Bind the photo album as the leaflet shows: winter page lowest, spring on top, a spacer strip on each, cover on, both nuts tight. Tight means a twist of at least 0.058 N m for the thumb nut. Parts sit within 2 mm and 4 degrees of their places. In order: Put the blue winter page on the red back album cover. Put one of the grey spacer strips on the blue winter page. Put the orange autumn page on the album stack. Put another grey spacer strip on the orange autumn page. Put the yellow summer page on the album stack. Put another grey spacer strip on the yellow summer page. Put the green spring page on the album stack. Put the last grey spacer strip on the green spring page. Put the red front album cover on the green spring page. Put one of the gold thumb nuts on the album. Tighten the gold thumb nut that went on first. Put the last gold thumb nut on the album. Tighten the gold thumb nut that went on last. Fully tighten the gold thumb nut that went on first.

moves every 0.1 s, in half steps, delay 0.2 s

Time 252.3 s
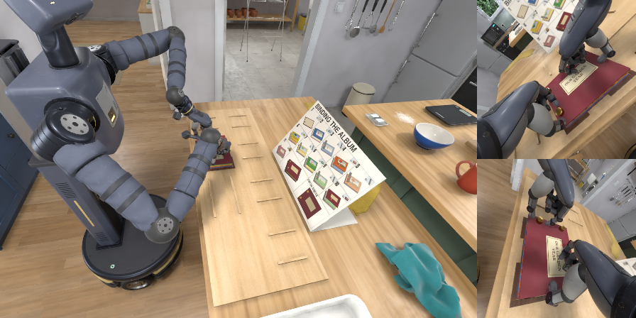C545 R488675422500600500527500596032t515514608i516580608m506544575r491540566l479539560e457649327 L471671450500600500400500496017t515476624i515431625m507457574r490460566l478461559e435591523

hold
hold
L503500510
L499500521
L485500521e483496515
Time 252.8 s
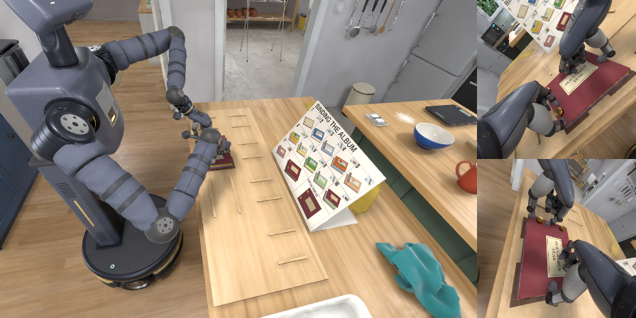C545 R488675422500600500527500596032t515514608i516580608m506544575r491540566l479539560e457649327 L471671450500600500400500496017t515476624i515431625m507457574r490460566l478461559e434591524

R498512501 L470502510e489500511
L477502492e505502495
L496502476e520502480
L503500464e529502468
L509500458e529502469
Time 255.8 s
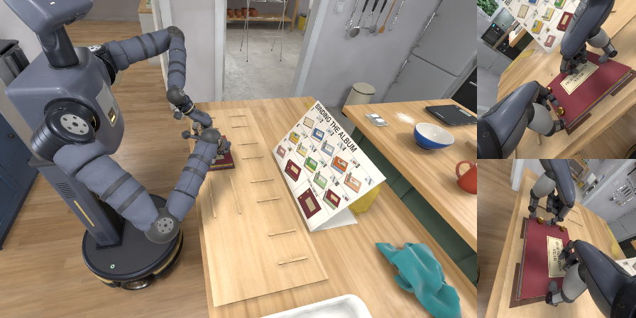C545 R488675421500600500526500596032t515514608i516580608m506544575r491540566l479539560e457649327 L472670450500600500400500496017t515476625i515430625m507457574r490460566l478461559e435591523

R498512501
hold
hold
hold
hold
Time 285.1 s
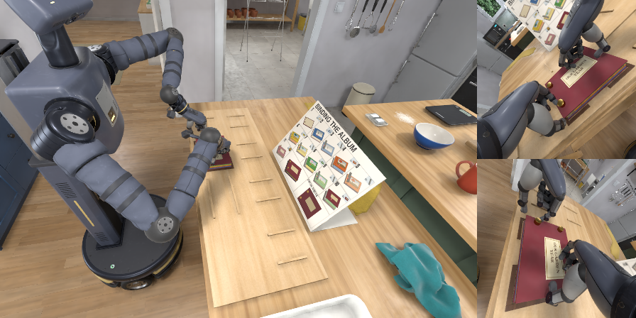C545 R488675422500600500526500596032t515514608i516579609m506544575r490540566l479539560e457649327 L466671450501600500400501495019t515476624i514426626m506457574r490460566l479461560e434594525

Rt501500501 L537502478i501509499
R499512498i499502500 L565502497i501508499e509492487
L554502517i500502499
L522502529i500499500
Rt501499501 L505500536
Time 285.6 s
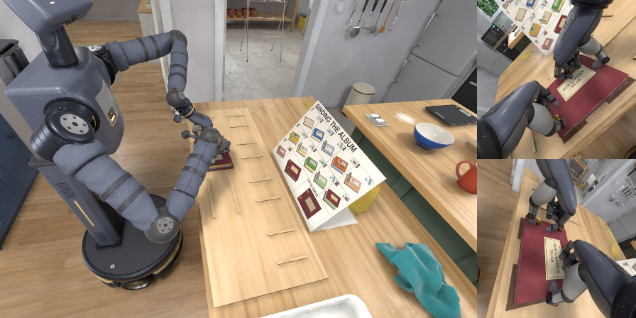C545 R488675422500600500526500596032t515515608i515579609m506544575r490540566l479539560e457649327 L474671446500600500400500496018t516478625i515433625m506457574r490460566l479461560e438594520

Rt501498501 L496500538t494494499
L468500527t490492499
R502512499i500499501 L440498510t493489498e485502514
R499514498 L451500486t498496499e506498492
R499512498t501498502 L482500472t500501500e522500475
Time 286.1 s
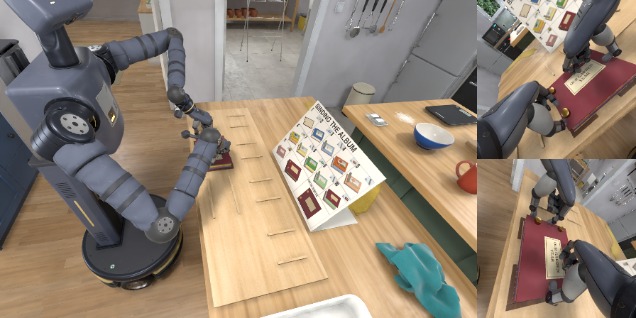C545 R488675422500600500526500596032t516515608i516579608m506544575r490540566l479539560e457649327 L468670452500600500400500496016t515475624i515431625m506457574r490460566l479461560e432594527

L498502463
L507502463
L536502478i502508499
L565500495i501507499
L554500515i500502500
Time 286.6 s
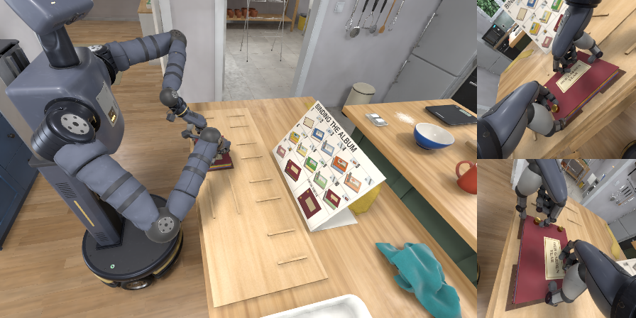C545 R488675422500600500526500596032t516514608i516579609m506544575r490540566l479539560e457649327 L467670445500600500400500496018t514475624i515429626m506457574r490460566l479461560e437594521

Ri499501501 L522500527i499499500
L505500536e475492530
L502502537t495495499e477492523
Rt500498501 L490502523t491493499
L477502508t488491499
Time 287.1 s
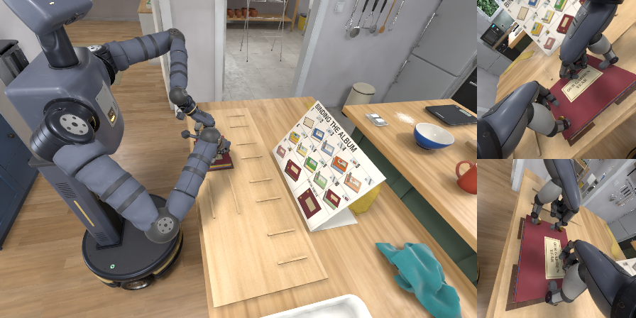C545 R488675422501600500526499596032t516515608i515580609m506544575r490540566l479539560e457649327 L475670450500600499400500496023t526482625i515431625m506457574r490460566l479461560e434593524

L479502491t491489498
L485502483
R499512496 Lt500501500
L499500496t502503501
Rt499498502
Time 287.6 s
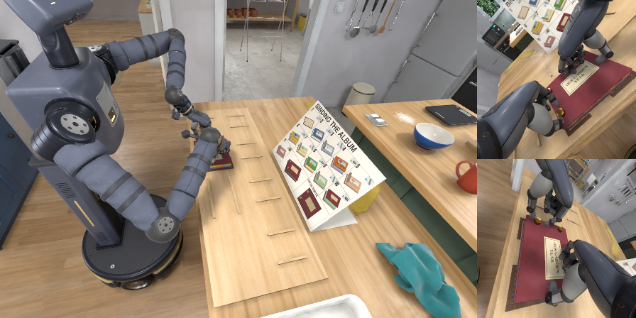C545 R488675422500600500526500596032t516514608i516579609m506544575r490540566l479539560e457649327 L470670449501600500400501496013t512472623i515431625m506457574r490460566l479461560e434594524

hold
Ri499501501
hold
Lt501496500i500504500
L501502502t500495500
L499502502t500495500i500504500
Rt499498501 Lt500496500i500505500
Lt500496500i500505500
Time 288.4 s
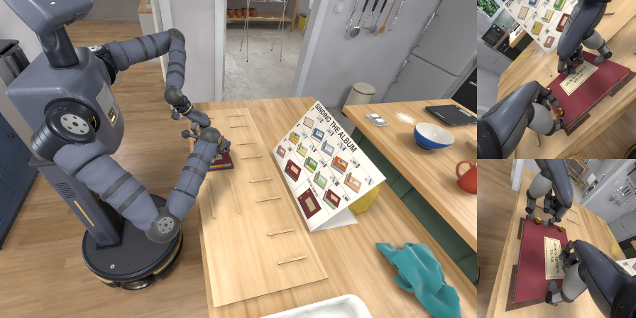C545 R488675422500600500527500596032t516515608i515579609m506544575r490540566l479539560e457649327 L470670449501600500400501496013t515473624i515433625m506457574r490460566l479461560e435594524

Lt500496500i500505500
Lt500496500
Lt500499499
Lt501495498i501507498m500500499r500500499l500500499
Ri500501501 Lt501492497i502510497m500500497r500500497l501500497
hold
Lm500500497r500500497
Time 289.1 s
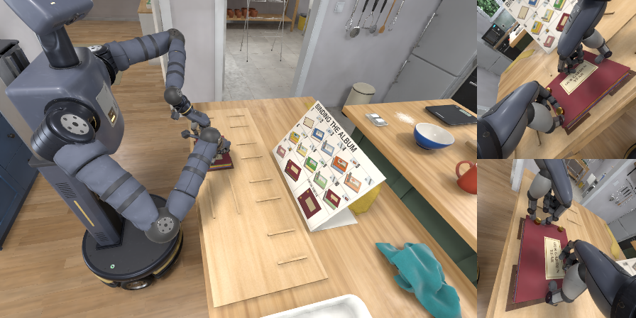C545 R488675422500600500527500596032t516515608i515579609m506544575r490540566l479539560e457649327 L470670449500600500400500496005t515467624i515439626m506457573r490460565l479461559e434594524

Lm500500497r500500497l501500498
Lt501490498i501511497m500500497l500500498
Lt501485495i502516494m500500497r500500497l500500498
L500502500t502484495i503517494m500500497r500500497l500500498
Lt502483495i503518494m500500497l500499498
Lm500500497r500499498l500499498
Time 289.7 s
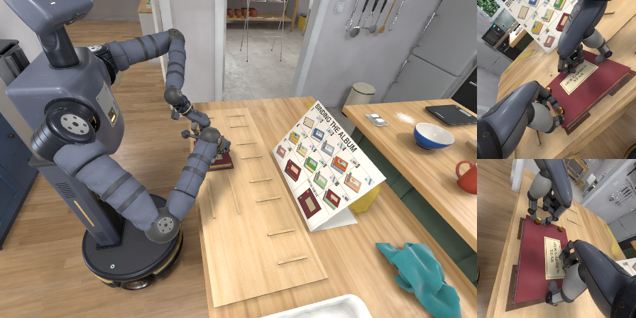C545 R488675422500600500527500596032t516515608i516579609m506544575r490540566l479539560e457649327 L470670449500600500400500496004t515467624i515439625m506456568r490460560l479461555e434594524

Lm500500497l500499498
Ri500502500 L502500499500508500500
L502500499501546502500i503518493m500499498r499499499l500499499e472482526
Rt498497501 L502500499501586502500
L500502500500602500500e452452536
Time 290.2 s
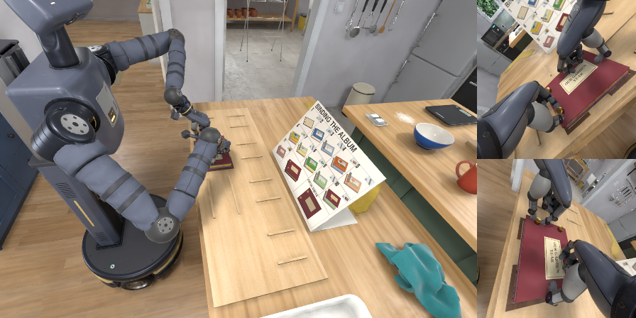C545 R488675422500600500527500596032t516515608i516580609m506544575r490540566l479539560e457649327 L470671449500600500400500502003t515466624i515439626m507456564r491459557l479459552e432592526

L499502498498602501500t499484494r500499499l500499499
L501502498498570501500
Rt499498502i499501502 Lt495487495r500499499
R501512498
L505500503500500500500
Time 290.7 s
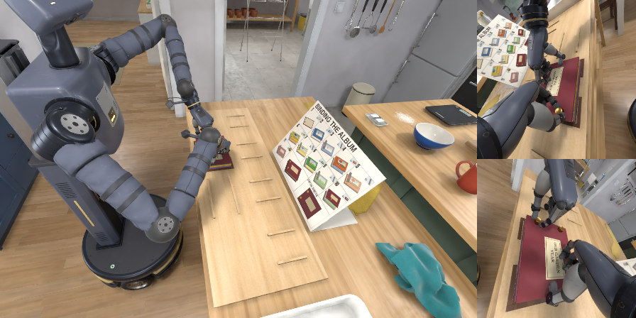C545 R488675422500600500527500596033t515514608i516580608m506544575r490540566l479539560e457649327 L470671449500600500427500569003t519465624i515439625m507455563r490458556l478458551e426581529

Rt500497501i500500501
Lt496488496i503516495r500499500
L502500501500496500500t498495498i501507498
L502500501500490500500t500501500i500499500r500501500e495520512
L502502501500468500500t500502500i499498500r500501500e494548518
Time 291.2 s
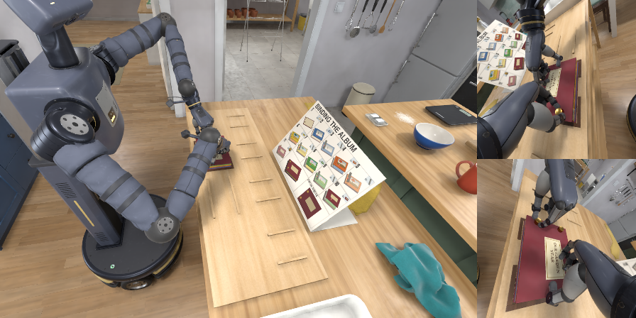C545 R488675422500600500526499596033t515514608i515580609m506544575r490540566l479539560e457649327 L470671449500600500429500570003t519466624i515439625m507455563r490457556l478458551e426580529

Rt500498501 L502502501500440500500t500503500i500497500
L502502501500424500500t500503500i500496500
L502500499500420500500t498505500i500495499m500501504r500501504l500502503
Rt500499501 L501500498500420500500t498505500e547532458
L499500498502424499500t497504500i500498500m500501508r500501507l501502506
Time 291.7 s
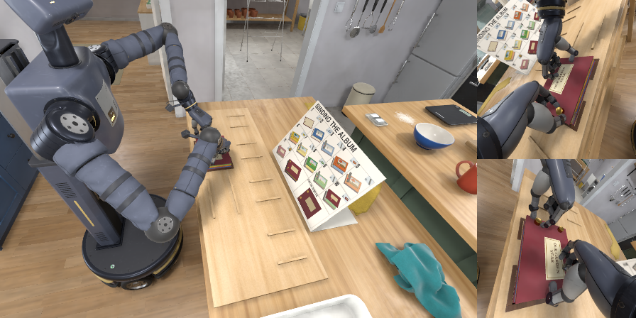C545 R488675422500600500526500596033t515514608i516579609m506544575r490540566l479539560e457649327 L470671449500600500405500532009t519469624i515435626m507455563r490458556l478458551e428594530

L499502498502448499500m500501507l500500504
Rt500499501 Lm500500503r500501504l501500502
Rt500499501 Lm500500502r500500502l500500502
Lt499500500m500500502r500500502
L502500499t499498500i500503500m500500503r500500502l500501503
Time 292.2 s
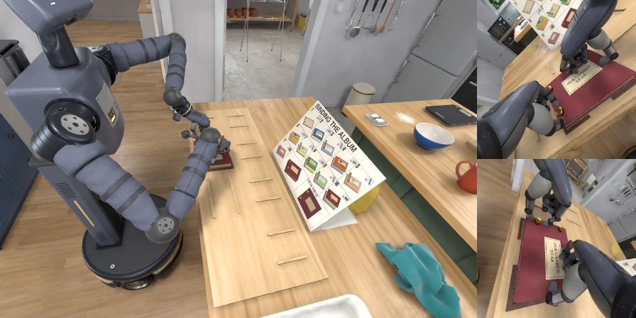C545 R488675422500600501526499596033t515514608i516580609m506544575r490540566l479539560e457649327 L470670449500600500401500487015t516474624i515431626m507457571r490460564l478460557e435598523

Rt500500501 Lt499496500i500505500
L504500501i500505500
Lt500496500i500506500
Lt500497500i500506500
Ri499500501 L502500499500498500500t500497500i500506500
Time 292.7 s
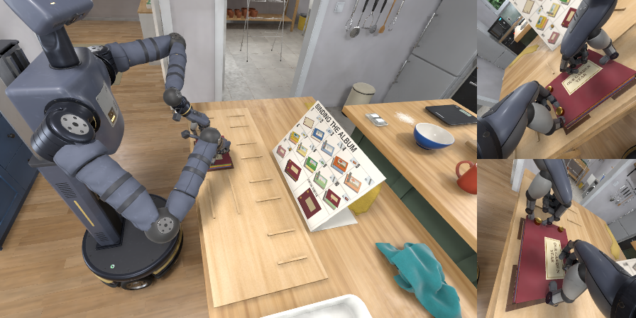C545 R488675422500600501526499596033t515514608i516580609m506544575r490540566l479539560e457649327 L470670449500600500401500488010t515471624i515435626m507457574r490460566l478461559e435598523

Lt500497500i500501499
L500502500t500498499i501505498
Rt501500501 Lt501494498i502509497m500500498r500500498l501500498
Ri500499501 Lt501491497i502513496m500500497r500500497
Li502512497m500500497l501499497
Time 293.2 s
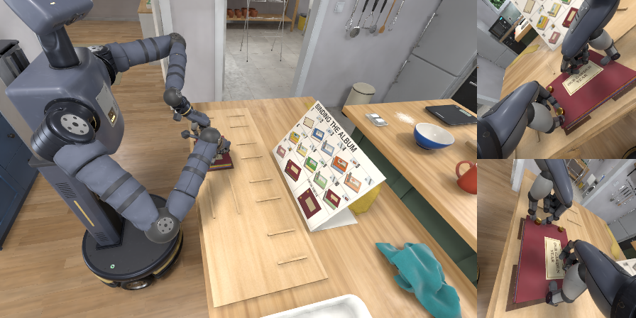C545 R488675422500600501526499596032t515514608i515580609m506544575r490540566l479539560e457649327 L470670449501600500401501487006t515468624i515439626m507457574r490460566l478461560e435598523

Lm500500497r500500497l501499497
Lm500500497r500500497
Ri499499501 Lt501491498i502512496m500500497l500500498
Lt502484495i503520493m500500497r500500497l500500498
Lt503479492i504525489m500500497l500500498
Lm500500497r500499497l500499498
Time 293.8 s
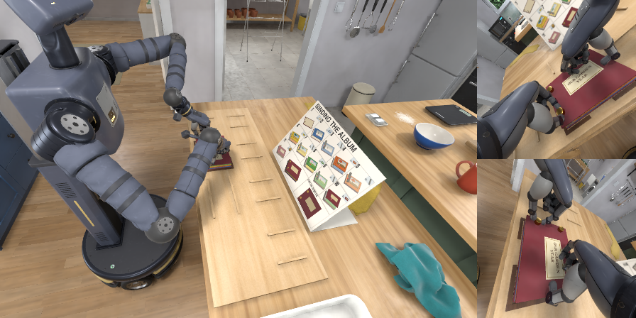C545 R488675422500600500526499597032t515514608i515580609m506544575r490540566l479539560e457649327 L470670449500600500401500487004t515467624i516440626m507457568r490460560l479460554e435598523

Lt503478492i504526489m500500497l500499498
L502500499i505525489
L502500499501502502500m500499498r499499498l500499498
L500500500500512500500e493492506
L500500500500524500500
L500500500500530500500m500499499r500498499
Ri500499501 L502500499500532500500
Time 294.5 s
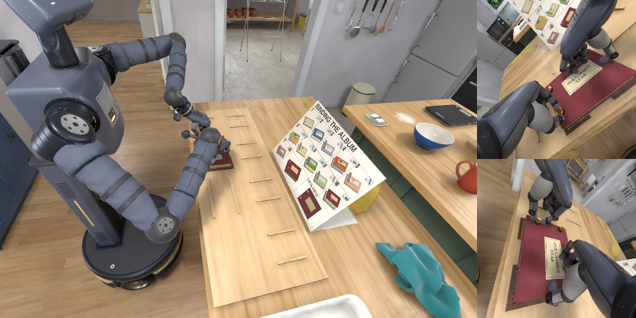C545 R488675422500600500526499597032t515514608i515580609m506544575r490540566l479539560e457649327 L470671449500600500400500490004t515467624i515440626m507456564r490459556l478458551e435597523

L502500499500534500500
L501500498498534501500e479484516
L501500498498534501500t500478491
L499500496500532500500
L499500498500522500500
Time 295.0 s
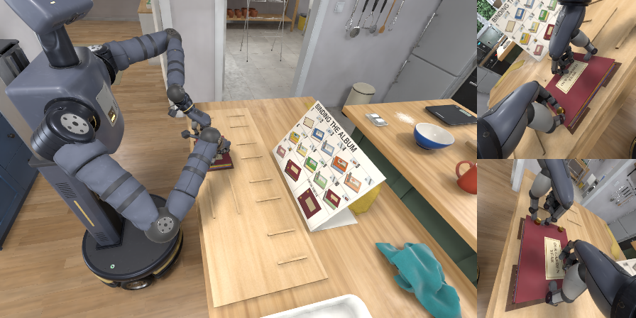C545 R488675422501600500526499596032t516514608i516579609m506544575r490540566l479539560e457649327 L470671449500600500403500523004t518467624i515440626m507455563r490457556l478458551e428593530

Ri499499501 Lt498478492
L502500499500498500500
hold
Lt496478492i505526489
hold
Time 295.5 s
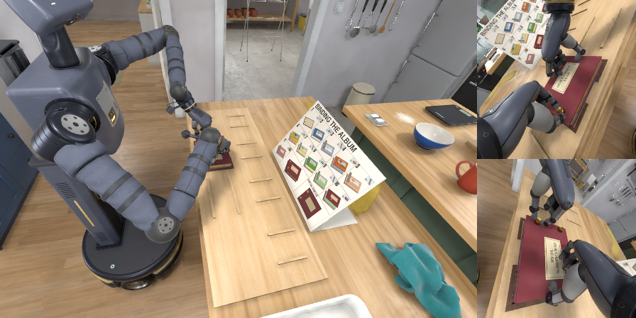C545 R488675422500600500526499596032t516515608i516579609m506544575r490540566l479539560e457649327 L470671449500600500406500533004t519467624i515440626m507455563r490457556l478458551e427593531

hold
Lt497484495i503518493
Lt499495499i501506499
Lt500501500i500499500
Lt500502500i500498500
Lt500503499i500497499
Lt500504499i500495499m500500501
Lt498508500i499491499m500499503r500501502l500501501
Ri500500501 Lt497505501i499493500m500501506r500502506l500502505
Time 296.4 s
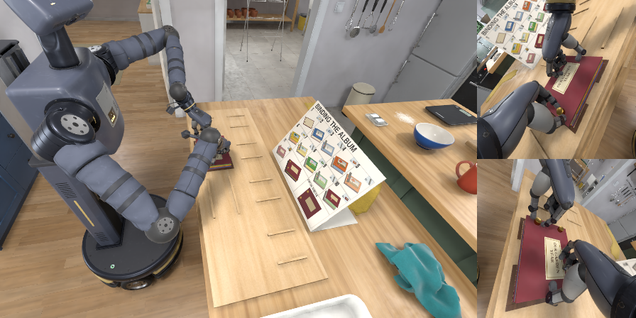C545 R488675422500600501526499596032t516515608i516579609m506544575r490540566l479539560e457649327 L470670449500600500406500533010t519470624i515437625m507455563r490457556l478458551e427593531

Li500497500m499502508r500502505l500502504
Lm499502507r500502507l501501506
Ri499500501 Lt499500500
Lm500500502r500500504l501500504
L502498499m500500502r500500502l500500502
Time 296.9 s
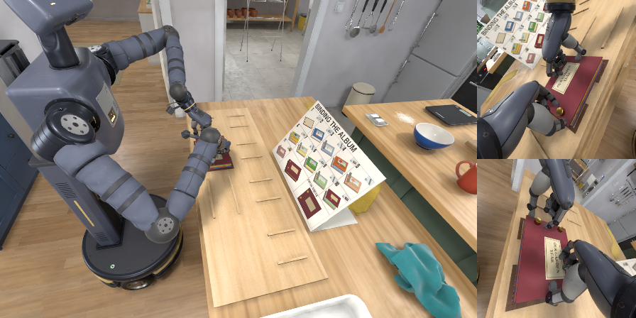C545 R488675422500600501526499596032t516515608i516579609m506544575r490540566l479539560e457649327 L470670449500600500406500533017t516476625i515430625m506457571r490460563l478461556e427593531

Rt501499501 L502482499500498500500
L509468502500492500500r500500501
L533474508500472500500
L557488512501452502500e533494468
L569498510499444502500e542498458
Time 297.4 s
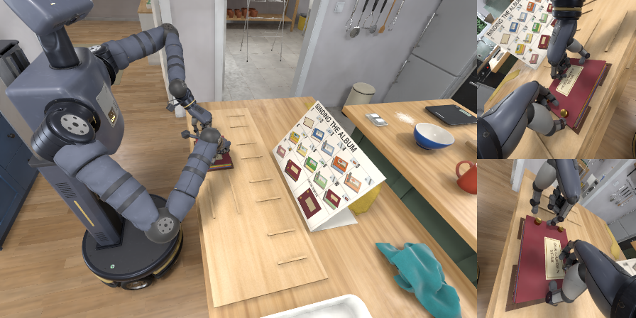C545 R488675422501600500526499596032t516515608i515579609m506544575r490540566l479539560e457649327 L473666450501600500403501524017t516476625i515430625m506457574r490460566l478461559e428591530

L567502511498446501500
L555510510500464500500
L537518509502484499500
L520522505
L507522502
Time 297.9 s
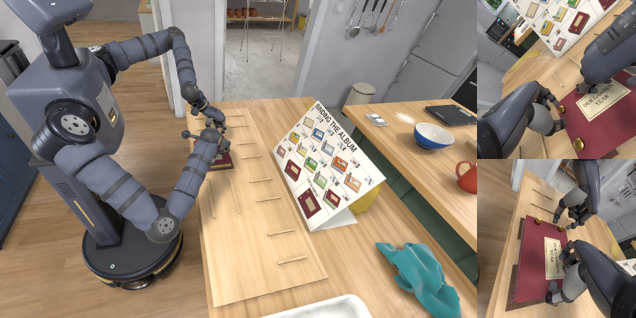C545 R488675422500600501526499597032t516515608i516579609m506544575r490540566l479539560e457649327 L488667453499600500401499487017t515476625i515430625m506457574r490460566l478461559e436592522

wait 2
L502500499
hold
L502502499t500495500i500505500
hold
L500504500t500495500
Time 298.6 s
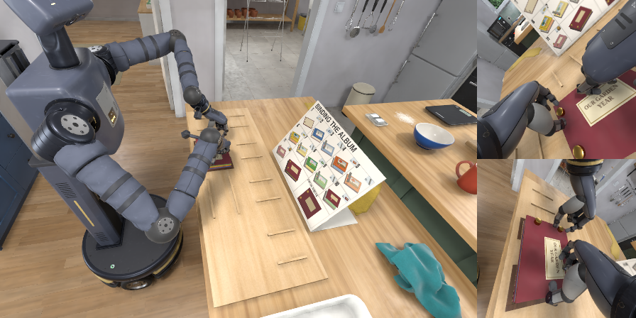C545 R488675422500600501526499597032t516515608i516579609m506544575r490540566l479539560e457649327 L489670453500600500401500487017t515476625i515430625m506457574r490460566l478461559e436594521

Lt500495500i500505500
Lt499496500i500505500
Lt499495500i500505500
Lt500495500i500501500
Lt500497499i500504499
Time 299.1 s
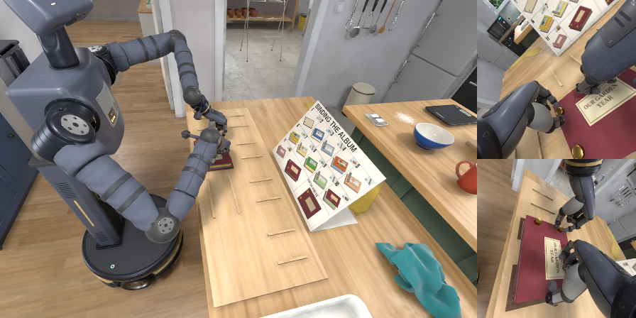C545 R488675422500600501526499597032t516515608i516579609m506544575r490540566l479539560e457649327 L488670453500600500401500487006t515468625i515437626m506457574r490460566l478461559e436594521

Ri499501501 Lt501494498i501508498m500500499r500500498l501500499
Lt501491496i502512496m500500497r500500497l501500497
hold
Rt500498501 Lt501490497i502512497m500500497r500500497
Lm500500497r500500497l500500498
Lt501486496i502514496m500500497l500500498
Lt502479493i503521492m500500497r500500497l500500498
